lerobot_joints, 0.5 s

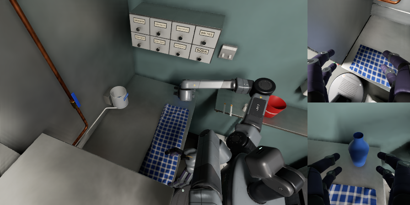R joints 44 113 -50 118 -128 83 8, 439 -686 152, 13 -76 -64, -98 -17 1, 104, tips 22 -61 176, 22 62 176, -22 61 176, -22 -61 176. L joints 152 9 -104 125 -71 85 38, 356 -36 249, 61 27 -74, 41 -91 1, 134, tips 23 77 176, 22 -77 176, -22 -76 176, -22 77 176. Torso joints 642. Camera 364 235 1078, 22 -60 -77, -93 -36 1
{"right_j1.pos": 43.5, "right_j2.pos": 112.7, "right_j3.pos": -50.0, "right_j4.pos": 118.0, "right_j5.pos": -128.0, "right_j6.pos": 83.3, "right_j7.pos": 8.4, "right_grip.pos": 68, "right_thumb_x.pos": 22.0, "right_thumb_y.pos": -61.3, "right_thumb_z.pos": 176.0, "right_index_x.pos": 22.1, "right_index_y.pos": 61.5, "right_index_z.pos": 176.0, "right_middle_x.pos": -22.1, "right_middle_y.pos": 61.3, "right_middle_z.pos": 176.0, "right_ring_x.pos": -22.1, "right_ring_y.pos": -61.3, "right_ring_z.pos": 176.2, "left_j1.pos": 151.7, "left_j2.pos": 9.3, "left_j3.pos": -103.6, "left_j4.pos": 124.5, "left_j5.pos": -71.3, "left_j6.pos": 84.5, "left_j7.pos": 37.6, "left_grip.pos": 89, "left_thumb_x.pos": 22.6, "left_thumb_y.pos": 76.5, "left_thumb_z.pos": 175.9, "left_index_x.pos": 22.1, "left_index_y.pos": -76.7, "left_index_z.pos": 176.3, "left_middle_x.pos": -22.1, "left_middle_y.pos": -76.3, "left_middle_z.pos": 176.4, "left_ring_x.pos": -22.1, "left_ring_y.pos": 76.9, "left_ring_z.pos": 176.3, "t1.pos": 642.3}

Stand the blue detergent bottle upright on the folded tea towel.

{"right_j1.pos": 41.0, "right_j2.pos": 110.5, "right_j3.pos": -53.0, "right_j4.pos": 111.6, "right_j5.pos": -130.8, "right_j6.pos": 77.1, "right_j7.pos": 8.2, "right_grip.pos": 69, "right_thumb_x.pos": 22.0, "right_thumb_y.pos": -61.3, "right_thumb_z.pos": 176.0, "right_index_x.pos": 22.1, "right_index_y.pos": 61.9, "right_index_z.pos": 176.0, "right_middle_x.pos": -22.1, "right_middle_y.pos": 62.0, "right_middle_z.pos": 175.8, "right_ring_x.pos": -22.1, "right_ring_y.pos": -61.7, "right_ring_z.pos": 176.1, "left_j1.pos": 151.6, "left_j2.pos": 9.2, "left_j3.pos": -103.7, "left_j4.pos": 124.5, "left_j5.pos": -71.3, "left_j6.pos": 84.5, "left_j7.pos": 37.5, "left_grip.pos": 89, "left_thumb_x.pos": 22.5, "left_thumb_y.pos": 76.6, "left_thumb_z.pos": 175.9, "left_index_x.pos": 22.1, "left_index_y.pos": -77.1, "left_index_z.pos": 176.2, "left_middle_x.pos": -22.1, "left_middle_y.pos": -76.3, "left_middle_z.pos": 176.4, "left_ring_x.pos": -22.1, "left_ring_y.pos": 76.8, "left_ring_z.pos": 176.4, "t1.pos": 642.3}
